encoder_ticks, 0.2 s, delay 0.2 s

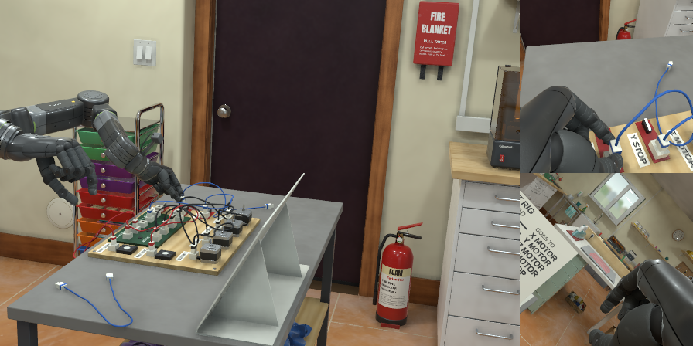R joints 143 68 -121 100 76 -37 25, 596 -354 1151, 55 0 -84, 81 25 53, 10, tips 15 29 124, 15 65 125, 6 43 74, -10 40 66, -21 39 59. L joints 111 68 -116 121 -140 91 -17, 507 403 923, 64 0 -77, 3 -100 2, 4, tips 15 -32 124, 16 -58 126, 7 -45 64, -10 -43 57, -22 -41 52. Torso joints 230. Base. Camera 1147 -1403 1498, -21 94 -25, 97 23 5
3673,2827,676,3189,2917,1629,2332,10,15,29,124,15,65,125,6,43,74,-10,40,66,-21,39,59,3313,2819,729,3426,451,3088,1855,4,15,-32,124,16,-58,126,7,-45,64,-10,-43,57,-22,-41,52,230,0,0,2048

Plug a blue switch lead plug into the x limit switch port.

3673,2827,676,3189,2917,1629,2332,10,15,29,124,15,66,125,6,43,74,-10,40,66,-21,39,59,3314,2820,729,3426,451,3089,1855,0,16,-38,123,17,-52,125,7,-44,67,-11,-42,59,-21,-40,54,230,0,0,2048
